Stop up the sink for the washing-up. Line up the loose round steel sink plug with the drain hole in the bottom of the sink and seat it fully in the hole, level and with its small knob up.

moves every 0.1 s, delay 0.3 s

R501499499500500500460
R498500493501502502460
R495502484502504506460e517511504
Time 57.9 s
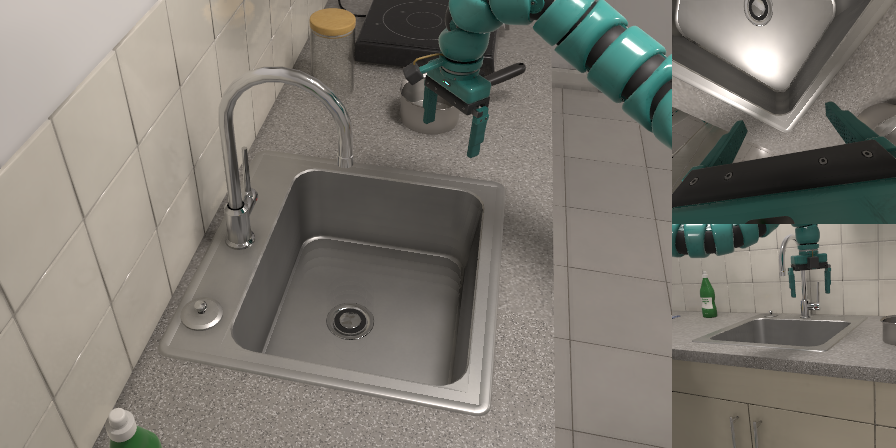C542 R547677500500600500447500585110e593619472

R492505475503506509500e524519505
R488506469502508512460
R483506466501510514460
R480506464501510516500
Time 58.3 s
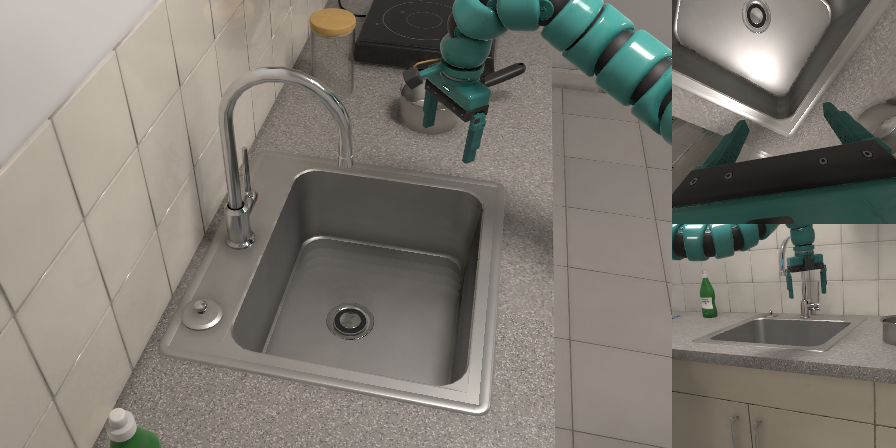C542 R545678498497600502449496586104e597621473

R477505463500510516500
R475505462498510516500e505525485
R470502462497510517500e499530481
R467501461497510517500
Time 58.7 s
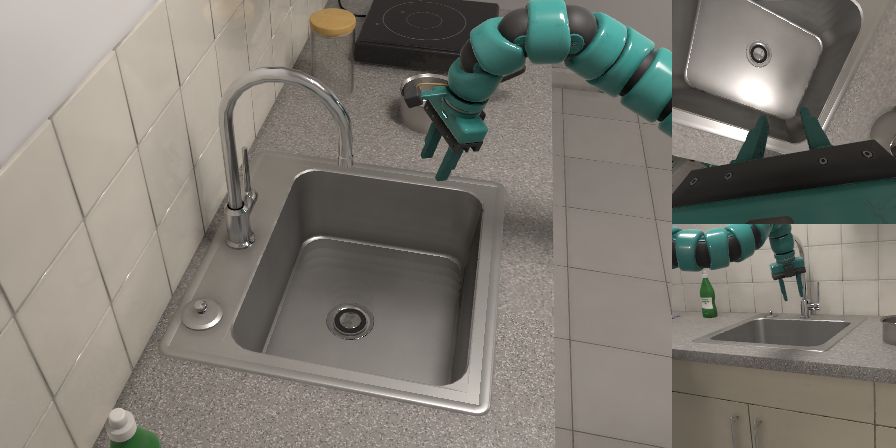C542 R538681484478597508463484591045e606628471

R465500459496509516500
R464497459496509514500
R462495459496508513500
R461494460495507512500
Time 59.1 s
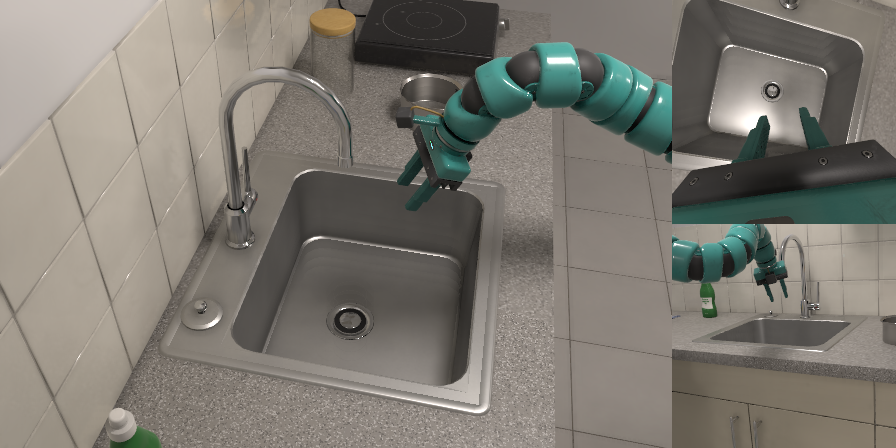C542 R523682465456589511483480597042e606638463

R461493462495506511500
R460491464496506511500
R459491467496506510500
R457490471496505508500
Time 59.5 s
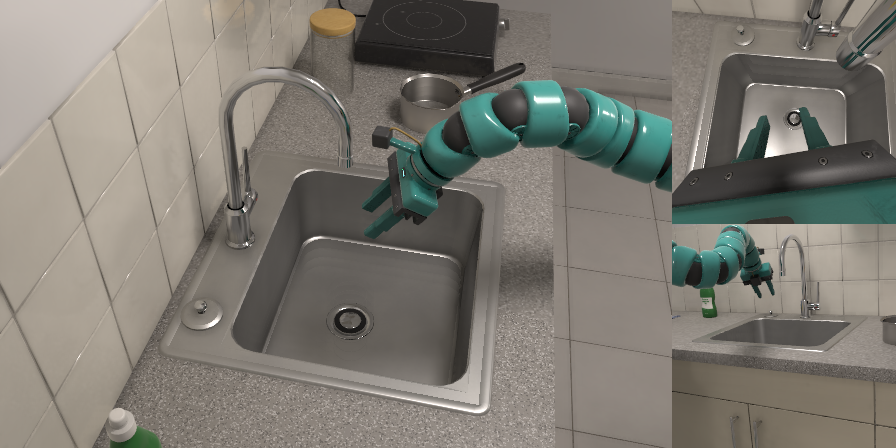C542 R506681448442581511498485599042e598643452

R453488476496505507500
R451489482496505506500
R451490486497504506500
R450488490498503505500
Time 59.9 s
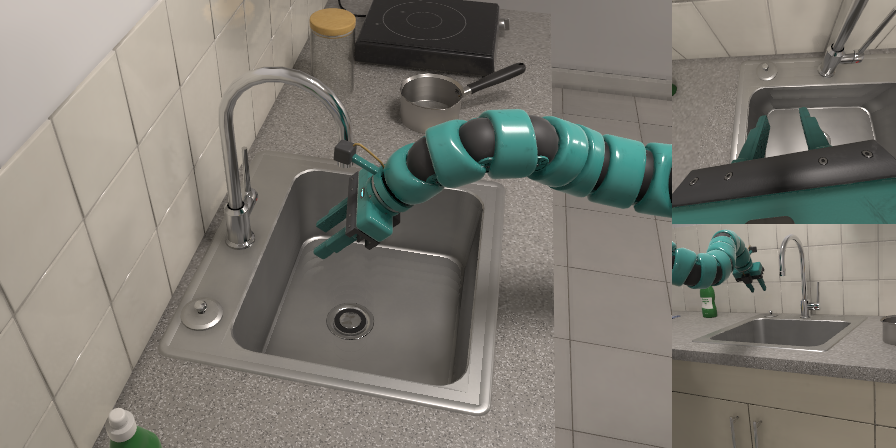C542 R490678436434574511506491599042e585646439

R452489493498503504500
R455490495498502504500
R462491498499502503500
R472492500
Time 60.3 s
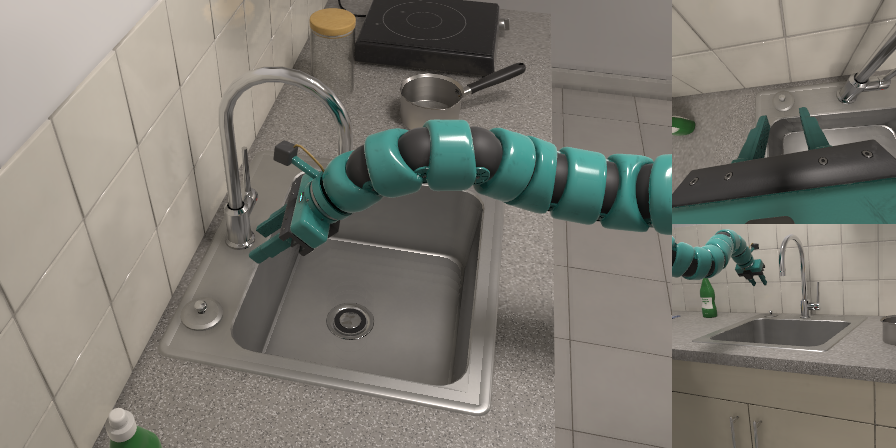C542 R465674430429570511513497599042e568642426

R483493500500501502500
R494497500
hold
hold
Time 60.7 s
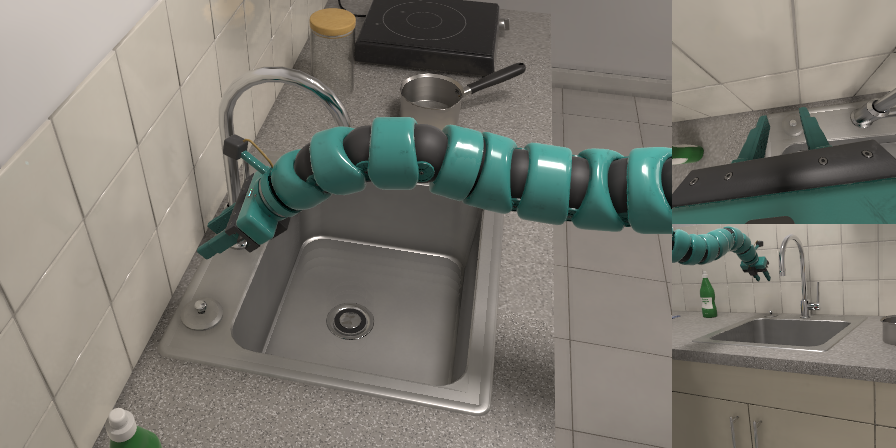C542 R449672430427568511515500599042e553633417

R501498499
R501498499500500500500
R502497499
R502496499
hold
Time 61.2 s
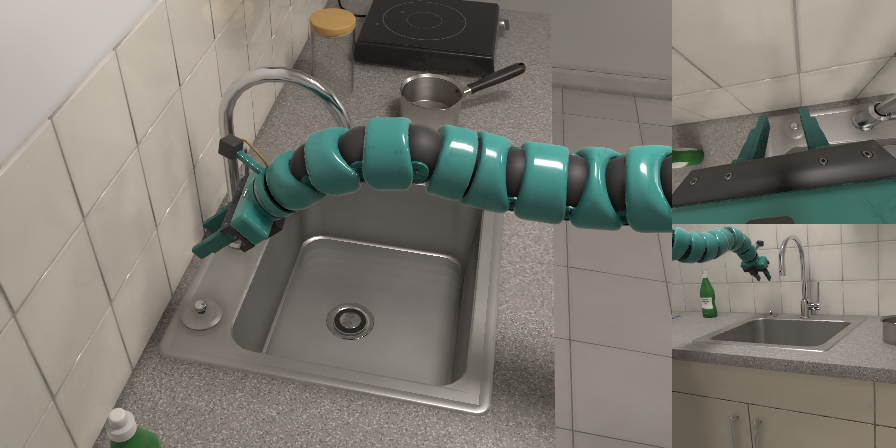C542 R448671430427567511515500599042e551632415

R502498500
hold
hold
hold
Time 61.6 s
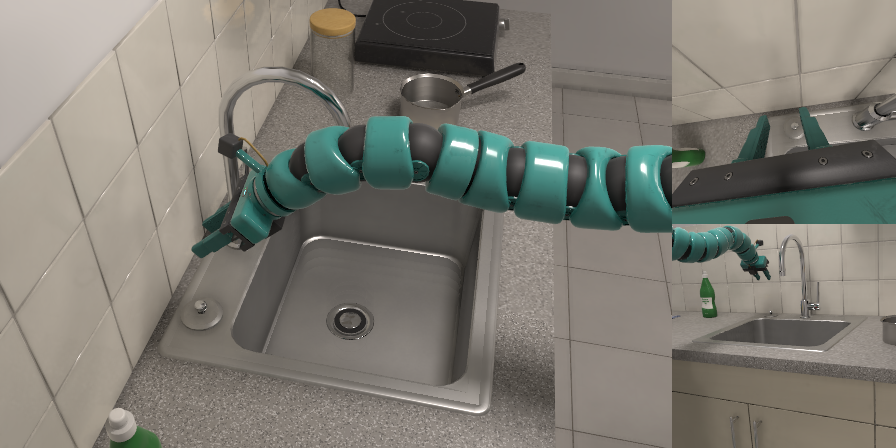C542 R448671429427567511515500599042e551631415

R502504499e498502498
R502511499e498510498
R501517499e498518499
R501522500e498521499
R501524500e498521499
R502520499e498519499
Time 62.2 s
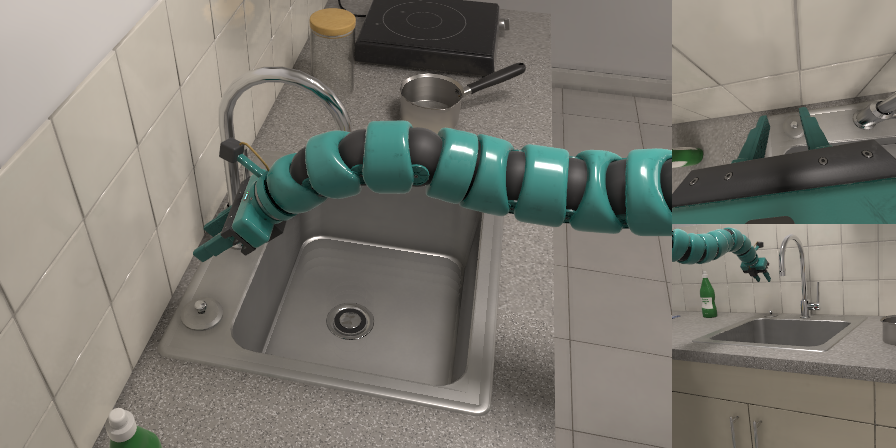C542 R449673429427567511515500599042e551634415

R502516500e498517499
R502518500e498519499
R501520500e498521499
R501521500e498522500
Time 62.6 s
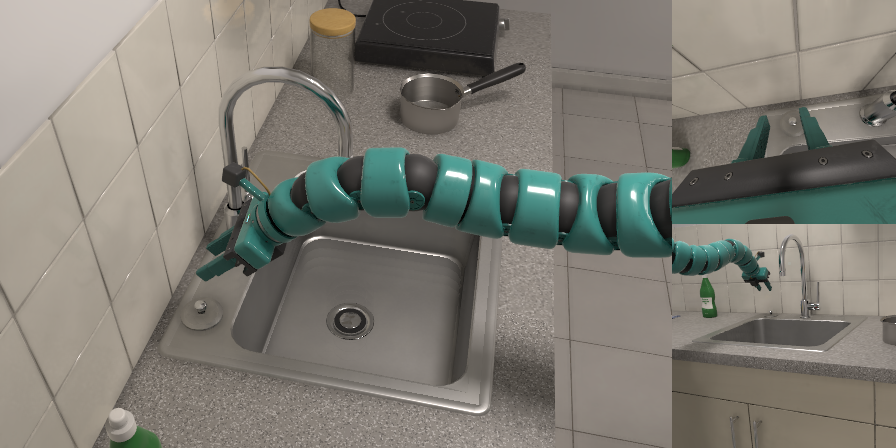C542 R448684429427567511515500599042e551643415

R502519500e498520500
R502518499e499519500
R502515499e498517499
R501509500e498514500
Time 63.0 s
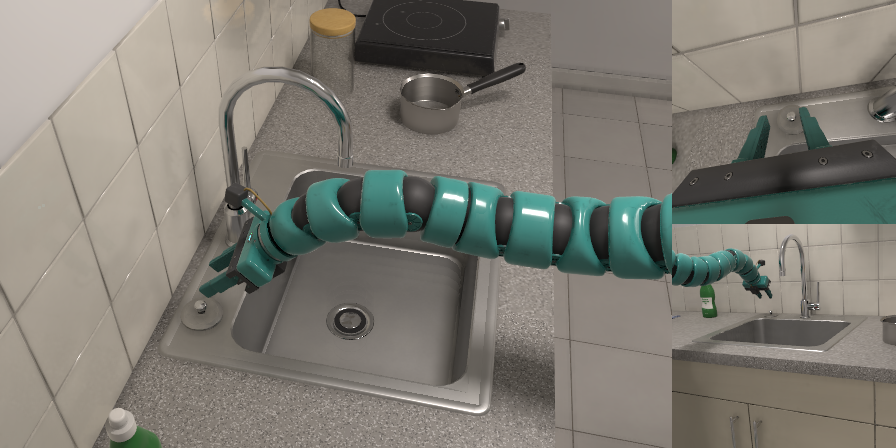C542 R448692429427567511515500599042e551652415

hold
R501498500
hold
hold
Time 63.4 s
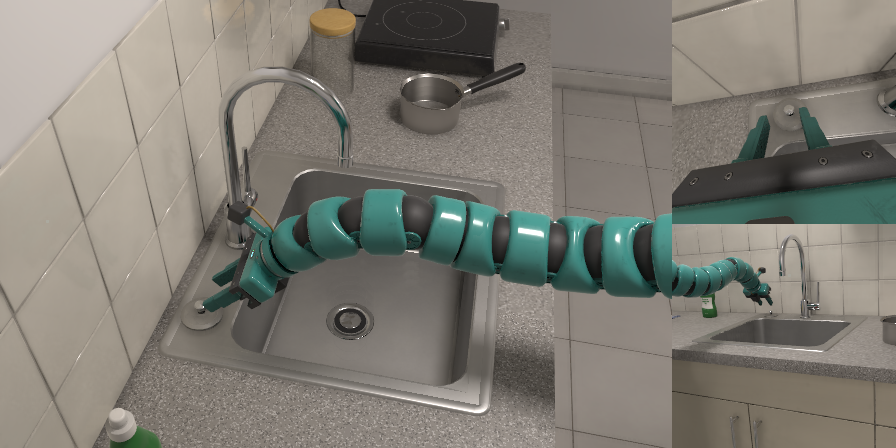C542 R449700429427567511515500599042e551660415

hold
R495506504500500499500
R490514507500500497500
R488520506
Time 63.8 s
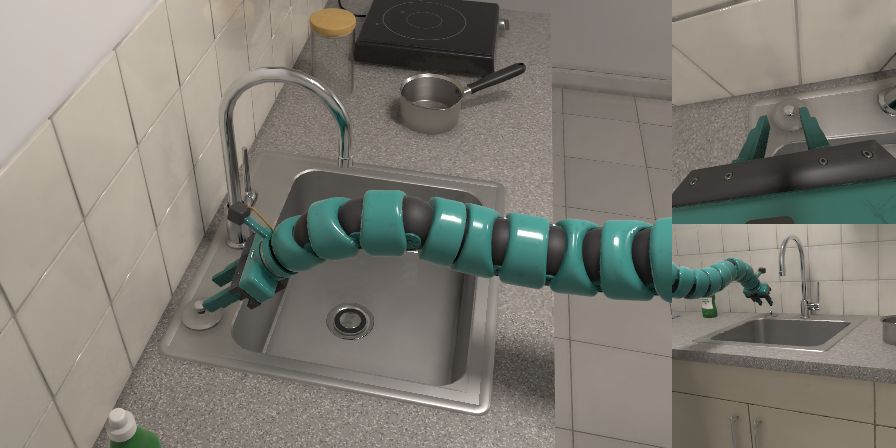C542 R449700429427567511515500599042e551660415

R489518503500500498500
R493514501
R496509500
hold
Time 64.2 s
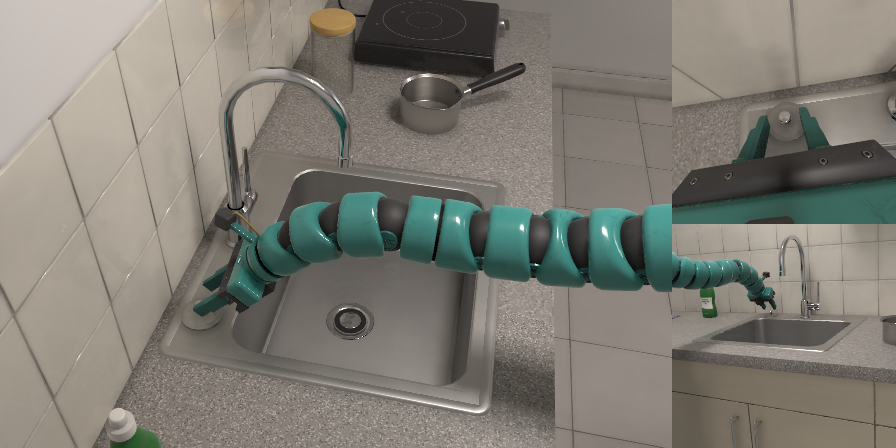C542 R444705432428569511515500599042e545655413

R502500499
hold
hold
hold
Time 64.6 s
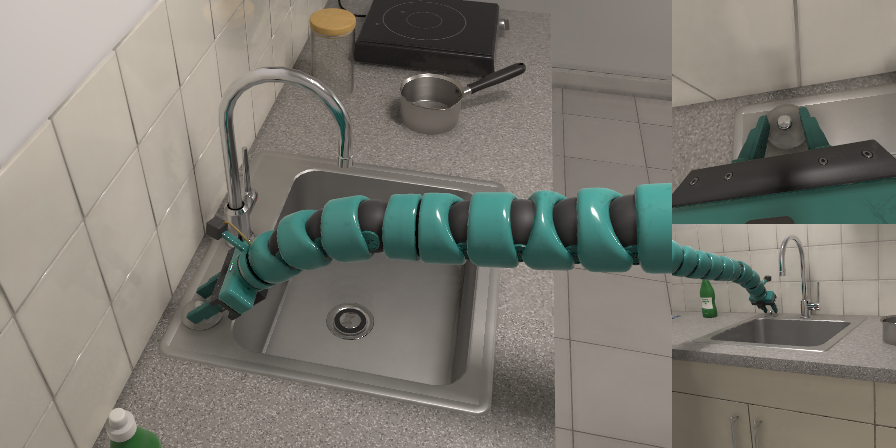C542 R441710432429570511515500599042e539650412

hold
R503499500
hold
R503499500
hold
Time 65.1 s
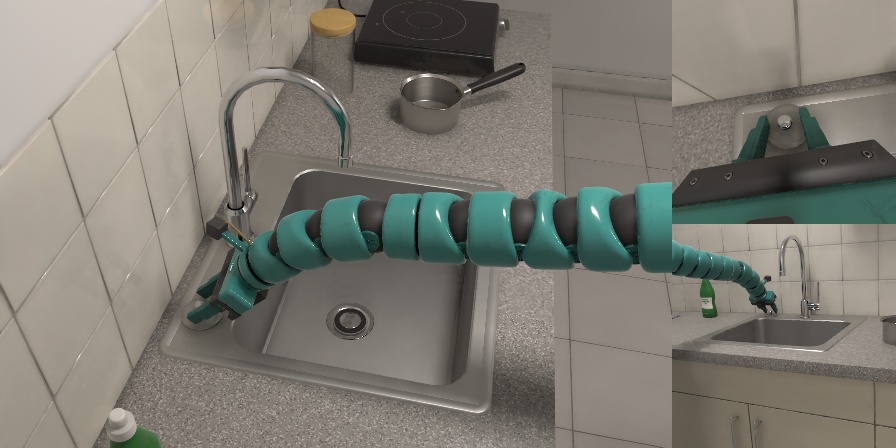C542 R441710432429570511515500599042e539649412

R502499500
R502499500
R502499500500500500460
R502499500500500500460
R502498500500500500460
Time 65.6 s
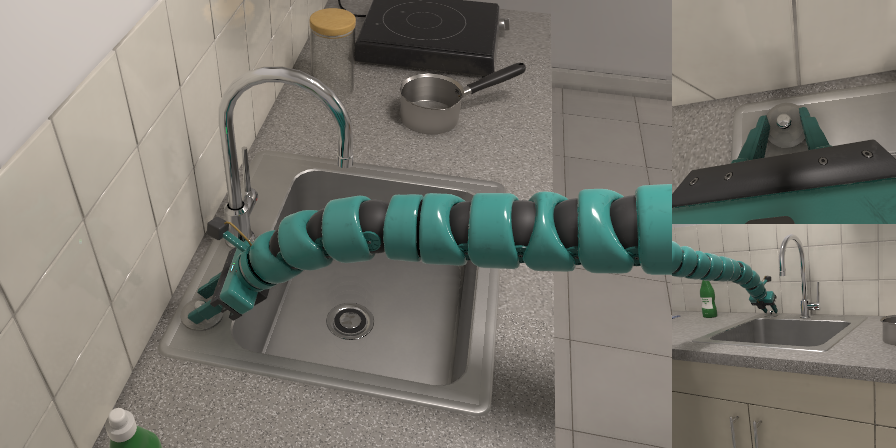C542 R441710432429570511515500599042e540650412

hold
hold
R502499499500500501474
hold
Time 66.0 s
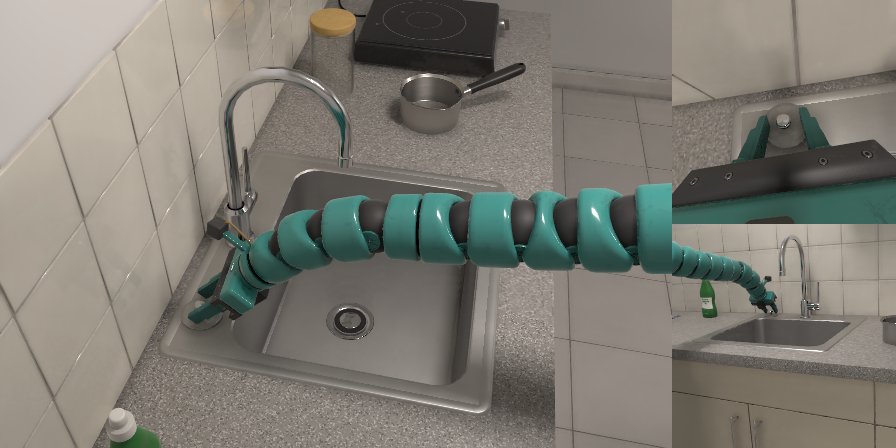C542 R441710432430570511515500599037e539650412

hold
R504496500
R507490500
R512484499500500500500e512506500
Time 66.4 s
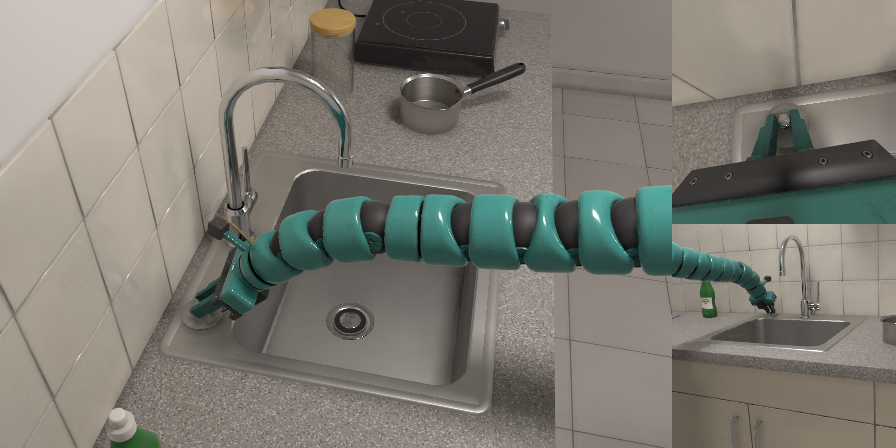C542 R441710432429570511515500599019e540651412

R517480498e517505500
R517484497
R509490498
hold
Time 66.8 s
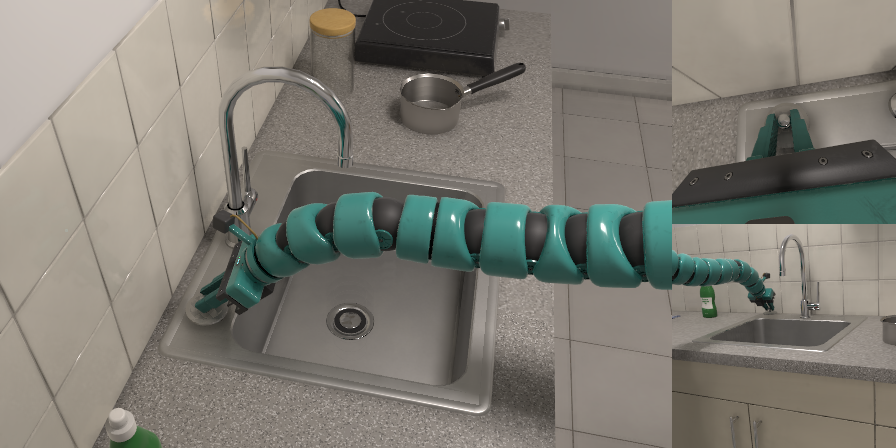C542 R445706432429570511515500599019e544653412

R500498500
hold
hold
hold
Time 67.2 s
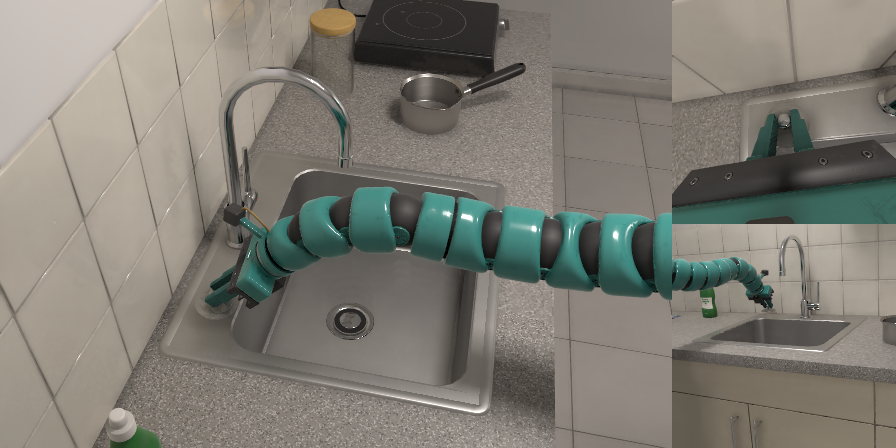C542 R448703431429570511515500599019e548655413

hold
R501498501
hold
R502498500
hold
R504499500500499500500
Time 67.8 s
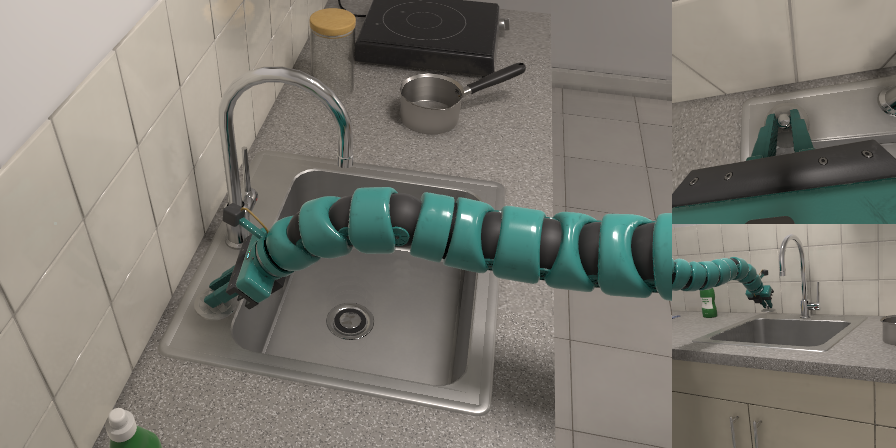C542 R448703431429570511515500599019e548655413

R513499503500496500500e512510514
R525500506500493501500e524521528
R535505508500490500500e534526539
R539508511499488500500
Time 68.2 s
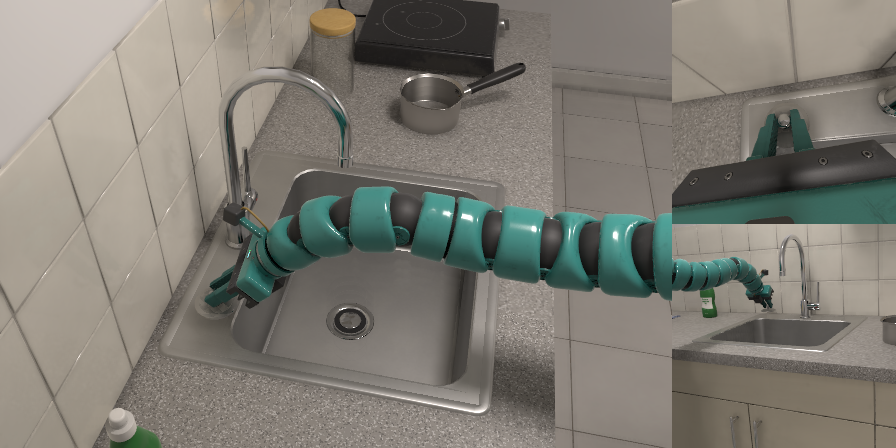C542 R448703431429570511514500599019e549656413

R542513514499486500500
R543517517499485500500
R543521521499485499500
R541523524499486500500
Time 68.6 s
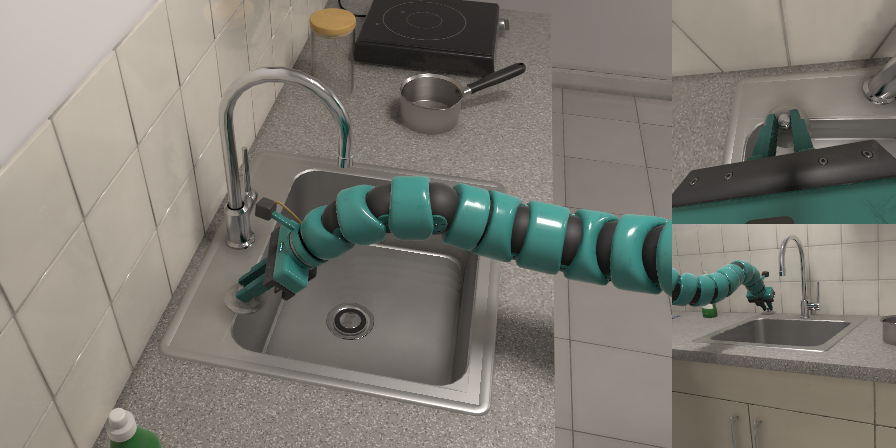C542 R459704434429570504504499600019e563665429

R539526527499486500500
R536527527499486500500
R533529527499487500500
R531530528500488500500
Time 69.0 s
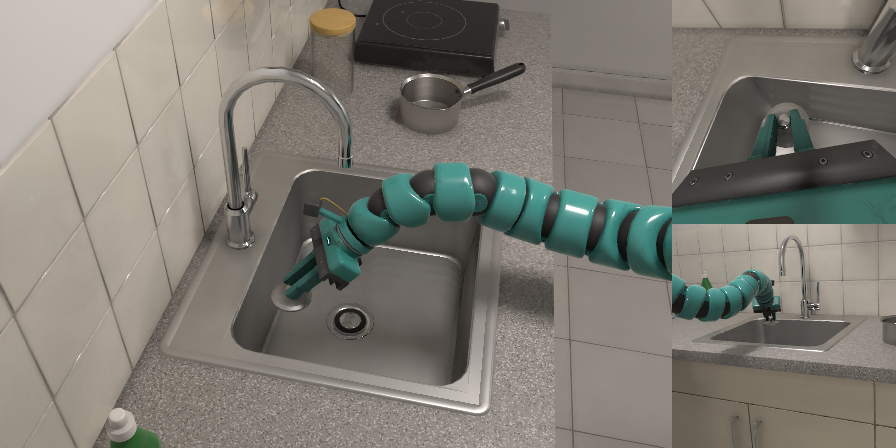C542 R477711442430570489484499599019e579675446

R528531526500488500500
R525533524500488500500
R519529518500489500500
R514524512501491499500
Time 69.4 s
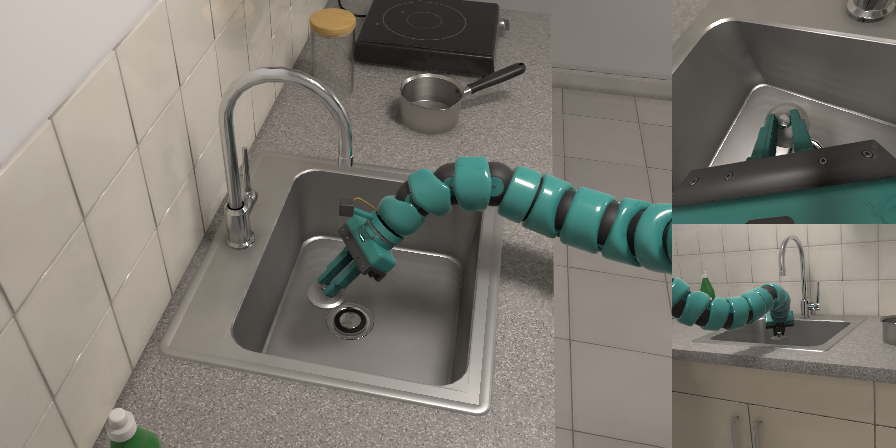C542 R493726455433570473463500593019e589682456

R510516504501494499500
R505505501501497500500
hold
hold
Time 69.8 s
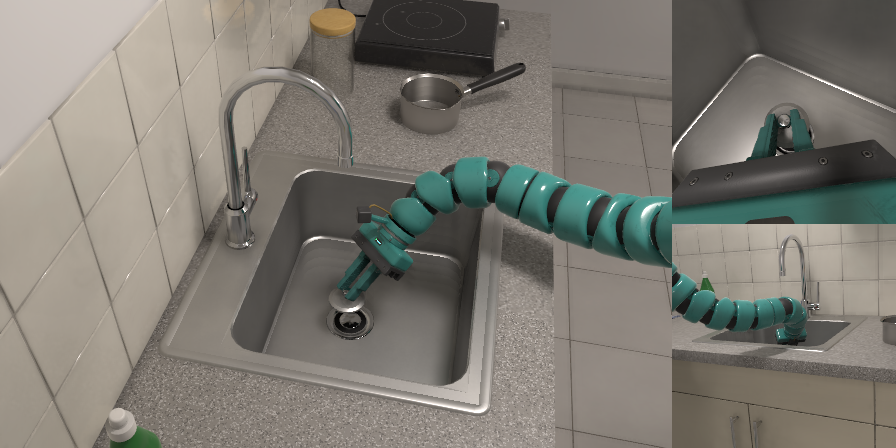C542 R501738463438569463449500586019e589685461

hold
hold
R500499499
hold
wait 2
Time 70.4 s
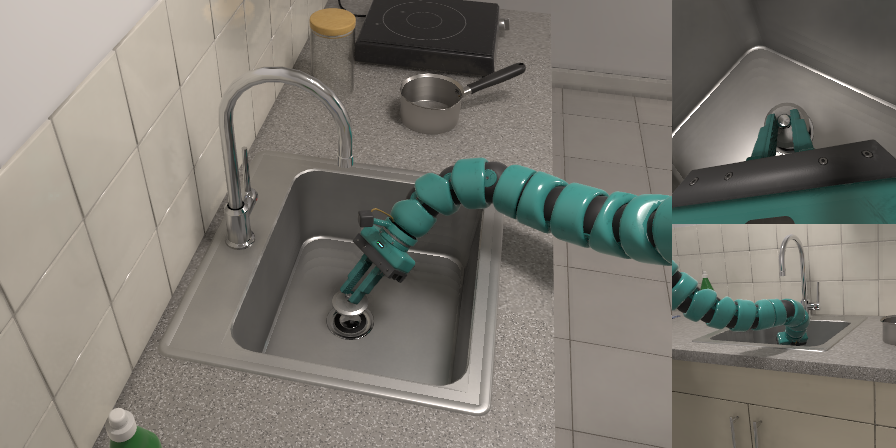C542 R502741464440570461446500584019e589685461

R501508499
R501517499
R501520499
R502520499
